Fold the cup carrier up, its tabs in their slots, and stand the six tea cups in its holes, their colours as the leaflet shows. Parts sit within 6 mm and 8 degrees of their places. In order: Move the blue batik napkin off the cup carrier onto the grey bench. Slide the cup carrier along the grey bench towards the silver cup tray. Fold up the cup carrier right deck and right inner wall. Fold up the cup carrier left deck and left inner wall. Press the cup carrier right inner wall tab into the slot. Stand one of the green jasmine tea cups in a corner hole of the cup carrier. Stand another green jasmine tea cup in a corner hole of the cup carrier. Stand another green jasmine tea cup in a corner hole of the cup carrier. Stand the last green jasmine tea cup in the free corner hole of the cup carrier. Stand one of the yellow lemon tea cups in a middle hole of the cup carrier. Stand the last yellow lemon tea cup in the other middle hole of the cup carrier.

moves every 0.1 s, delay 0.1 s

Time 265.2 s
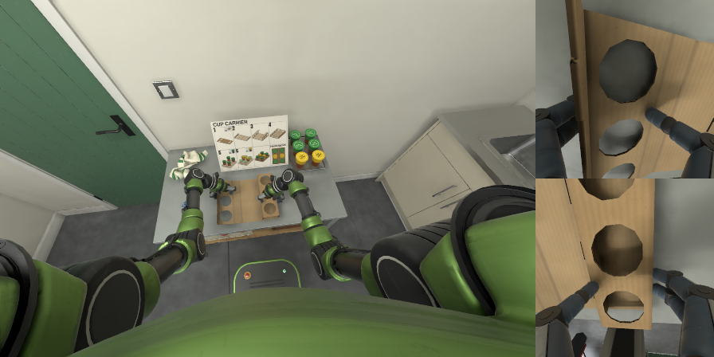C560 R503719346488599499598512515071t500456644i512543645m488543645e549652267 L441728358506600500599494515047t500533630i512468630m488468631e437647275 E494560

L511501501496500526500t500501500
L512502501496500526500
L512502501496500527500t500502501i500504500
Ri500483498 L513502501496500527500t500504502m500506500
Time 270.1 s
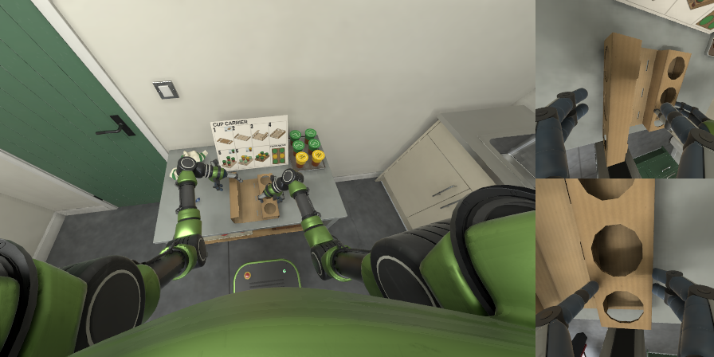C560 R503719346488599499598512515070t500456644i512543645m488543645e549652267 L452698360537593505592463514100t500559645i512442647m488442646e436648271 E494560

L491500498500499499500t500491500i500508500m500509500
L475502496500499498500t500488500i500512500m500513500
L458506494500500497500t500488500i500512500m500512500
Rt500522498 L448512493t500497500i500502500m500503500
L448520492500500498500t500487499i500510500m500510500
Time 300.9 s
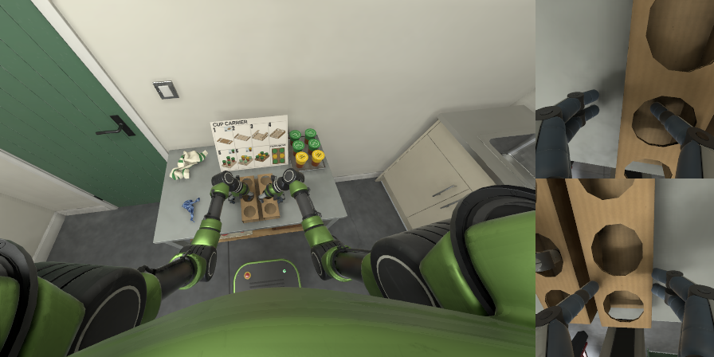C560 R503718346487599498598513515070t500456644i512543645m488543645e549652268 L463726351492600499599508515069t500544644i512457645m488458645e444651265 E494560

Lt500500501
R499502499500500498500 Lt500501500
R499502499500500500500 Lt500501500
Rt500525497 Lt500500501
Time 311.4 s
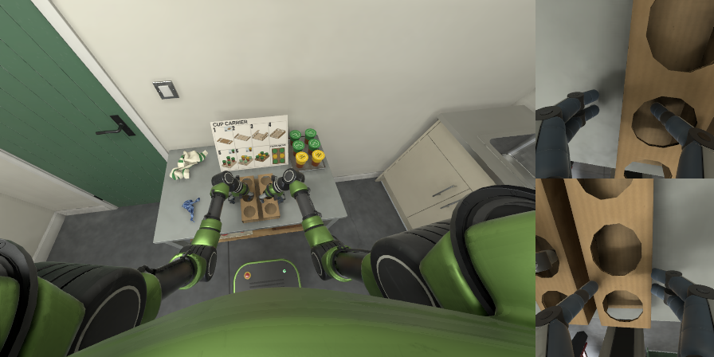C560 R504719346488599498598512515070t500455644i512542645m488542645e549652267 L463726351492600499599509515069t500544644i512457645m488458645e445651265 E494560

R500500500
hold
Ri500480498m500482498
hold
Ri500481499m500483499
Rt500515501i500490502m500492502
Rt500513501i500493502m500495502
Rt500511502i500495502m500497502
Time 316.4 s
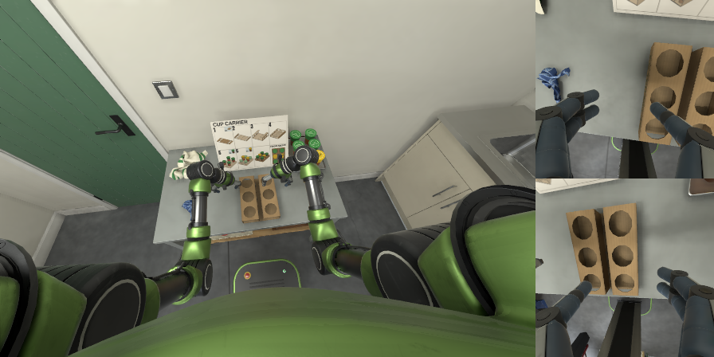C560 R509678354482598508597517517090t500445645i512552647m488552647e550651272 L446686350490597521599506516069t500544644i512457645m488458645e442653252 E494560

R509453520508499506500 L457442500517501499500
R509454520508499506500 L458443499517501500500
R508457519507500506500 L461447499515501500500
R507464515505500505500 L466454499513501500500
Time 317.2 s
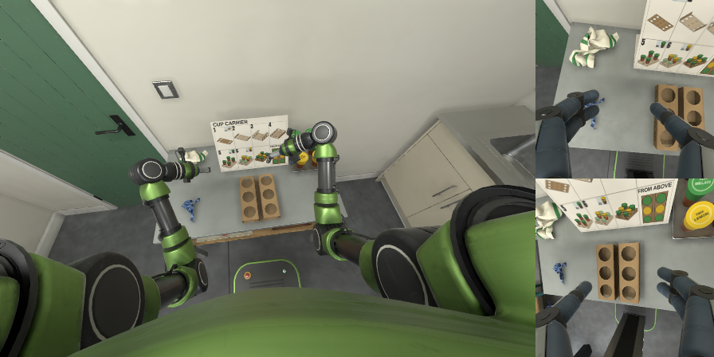C560 R513654365471593521595525521090t500445645i512552647m488552647e551649282 L424657351492587549599500515069t500544644i512457645m488458645e439653252 E494560

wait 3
R501500498
hold
R501499498
hold
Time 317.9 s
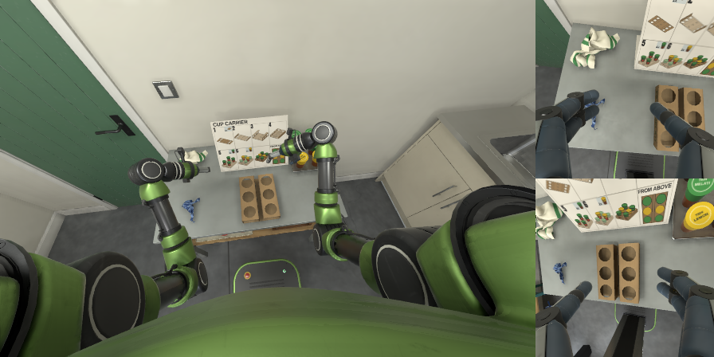C560 R514655365471593521595525521090t500445645i512552647m488552647e551649282 L424657351492587549599500515069t500544644i512457645m488458645e439653252 E494560

hold
hold
B499498503
B496490512
L501499499 B491479524
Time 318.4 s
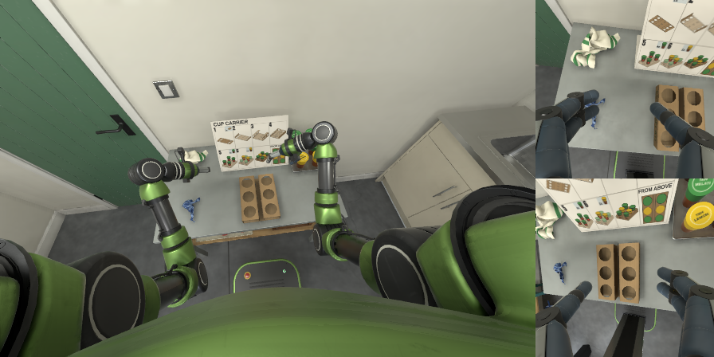C560 R514654365471593521595525521090t500445645i512552647m488552647e552649282 L424657351492587549599500515069t500544644i512457645m488458645e439653252 E494560

R503499498500500501500 B486468536
R506499497 B483458546
B480450554
B478444561
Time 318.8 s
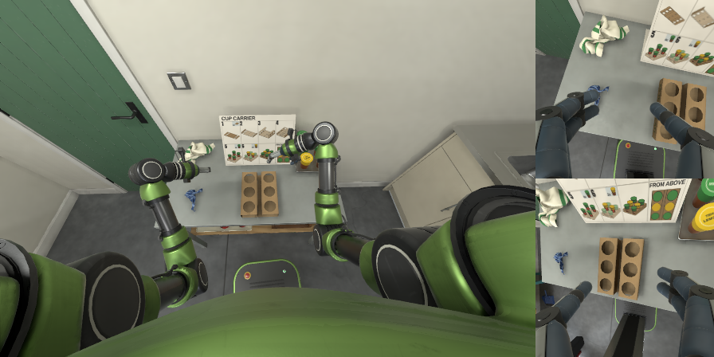C560 R514654365471593521594525521090t500445645i512552647m488552647e553649282 L425656351492587549599500515069t500544644i512457645m488458645e440653252 E494560

B477441566
B477440568
B478441566
B479444562
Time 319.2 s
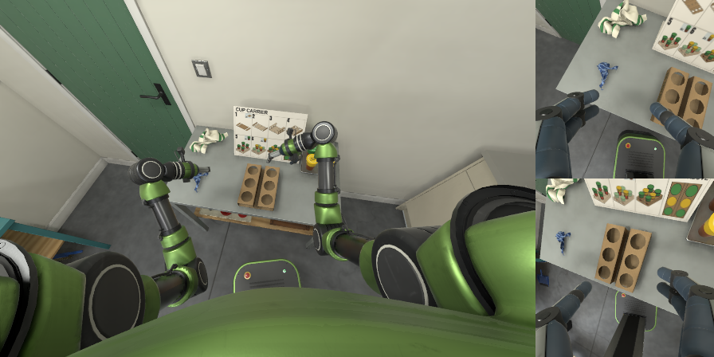C560 R514654365470593521594525521090t500445645i512552647m488552647e549649282 L424656352492587549599500515069t500544644i512457645m488458645e436653256 E494560

B480449557
B482457549
B486466539
B490476527
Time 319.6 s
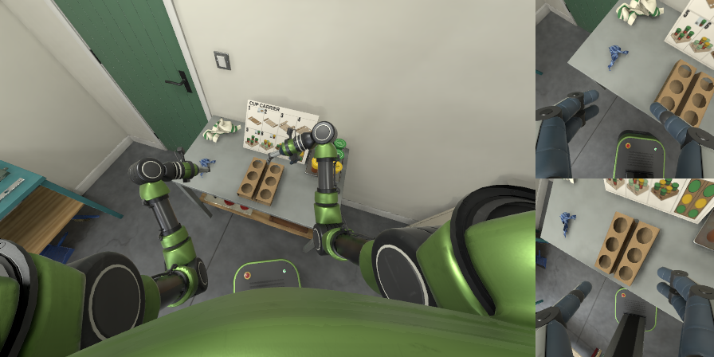C560 R513654366470593521594525521090t500445645i512552647m488552647e550649283 L424656352492587549599501515069t500544644i512457645m488458645e437653253 E494560

B495487514
hold
hold
hold
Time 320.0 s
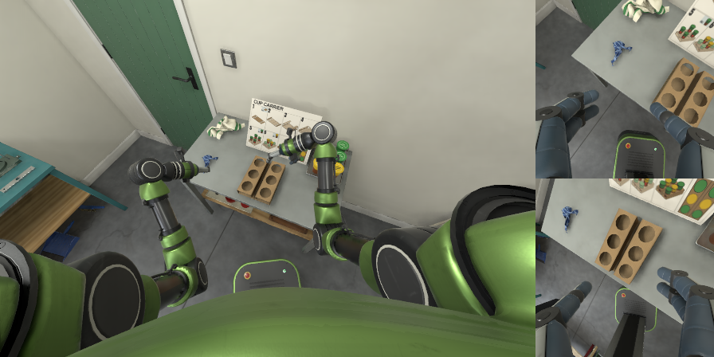C560 R513655365470593520594525521090t500445645i512552647m488552647e551649282 L424657352492587549599500515069t500544644i512457645m488458645e438653253 E494560

hold
hold
hold
hold
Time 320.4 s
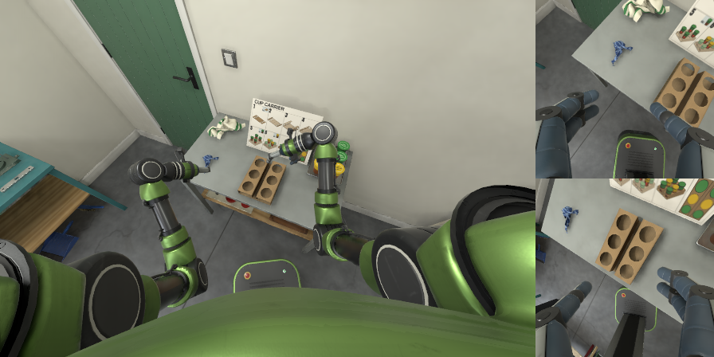C560 R514654365471593521594525521090t500445645i512552647m488552647e552649282 L424657351492587549599500515069t500544644i512457645m488458645e439653252 E494560

hold
hold
hold
hold
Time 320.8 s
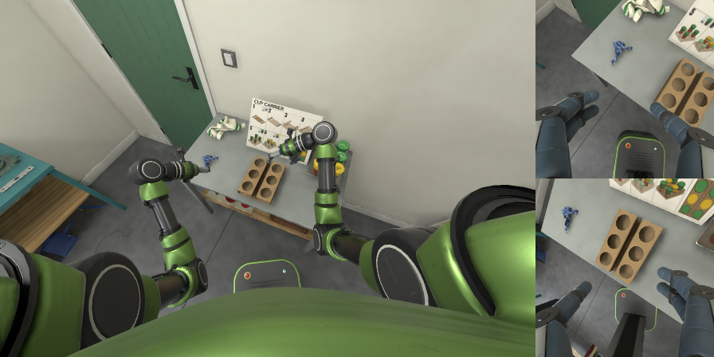C560 R514655365470593520594525521090t500445645i512552647m488552647e552649282 L424657351492587549599500515069t500544644i512457645m488458645e439653252 E494560

hold
hold
R500502499e500503501 L500502499e500503501
R500508499e500508501 L500508499e500508501
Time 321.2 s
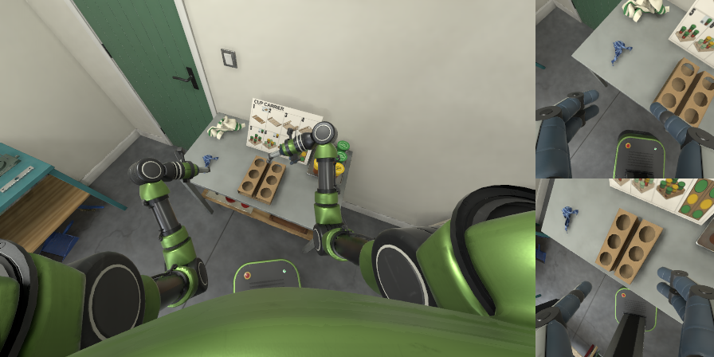C560 R514654365470593521594525521090t500445645i512552647m488552647e551649282 L424657351492587549599500515069t500544644i512457645m488458645e439653252 E494560

R500515499e500515501 L500515499e500515501
R500522499e500521500 L500522499e500521500
R501528499e500525499 L501527499e500525499
R501530499e500527499 L501530499e501526499
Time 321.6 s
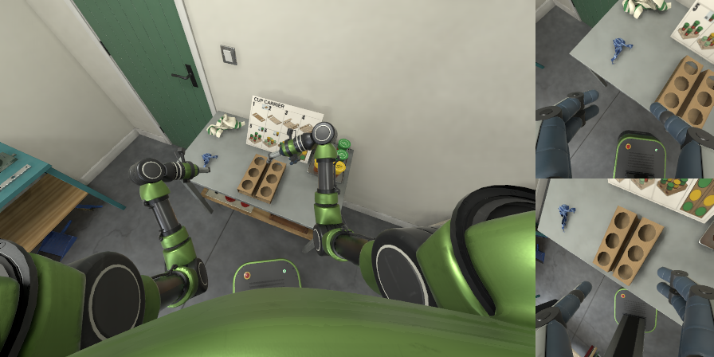C560 R514655365470593520594525521090t500445645i512552647m488552647e552649282 L424657351492587549599500515069t500544644i512457645m488458645e439653252 E494560

R501530499e500527499 L501530499e501527499
R500527499e500526500 L500528499e500526500
R500526499e500526501 L500526499e500526501
R500525499e500526501 L500525499e500526501
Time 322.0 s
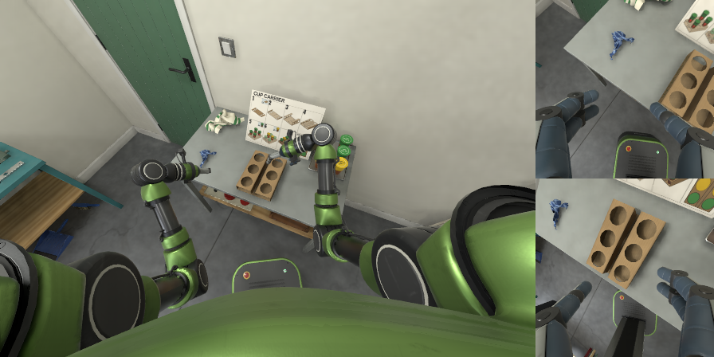C560 R514656365470593520594525521090t500445645i512552647m488552647e552649281 L424658351492587549599500515069t500544644i512457645m488458645e439653251 E494560

R500524499e500526502 L500524499e499526502
R500524499e500526501 L500524499e499526502
R500525499e500526501 L500525499e499526501
R500526499e500526501 L500525499e500526501
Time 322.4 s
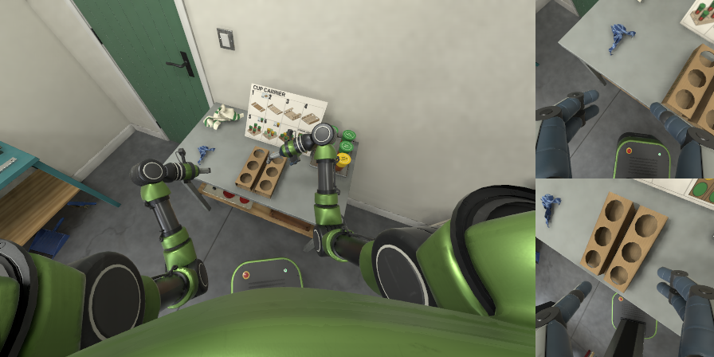C560 R514656365470593521594525521090t500445645i512552647m488552647e552648281 L424658351492587549599500515069t500544644i512457645m488458645e439652252 E494560

R500525499e500526501 L500525499e500526501
R500525499e500526501 L500525499e500526501
R501525499e500526501 L500525499e500526501
R501525499e500526501 L501525499e500526501
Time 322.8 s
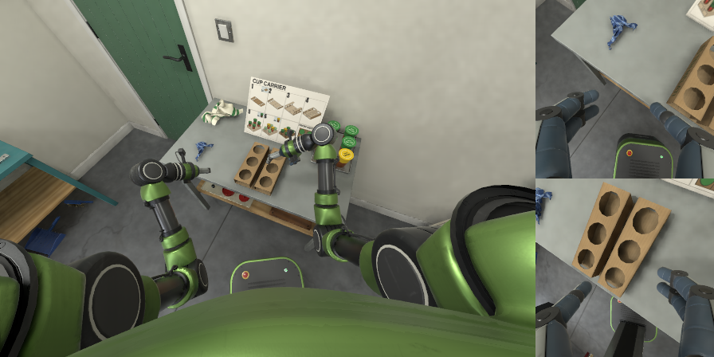C560 R513656365470593520594525521090t500445645i512552647m488552647e552648281 L424658351492587549599500515069t500544644i512457645m488458645e439652252 E494560

R501525499e500526501 L501525499e500526501
R500523499e500525502 L501523499e499526502
R500518499e500524504 L500519499e498525504
R500512499e500517504 L500512499e498517504
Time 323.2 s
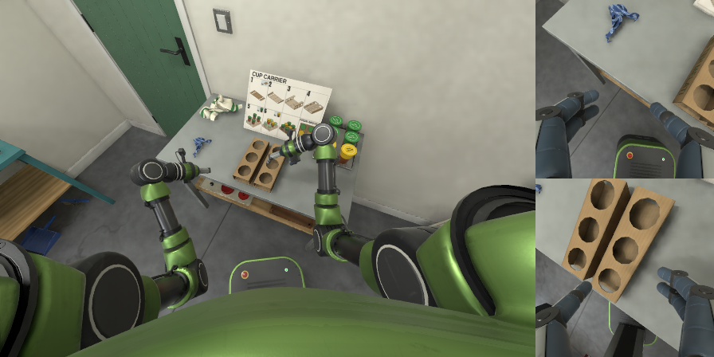C560 R514655365470593520594525521090t500445645i512552647m488552647e551649282 L424657351492587549599500515069t500544644i512457645m488458645e439653252 E494560

hold
hold
R500500499
hold
hold
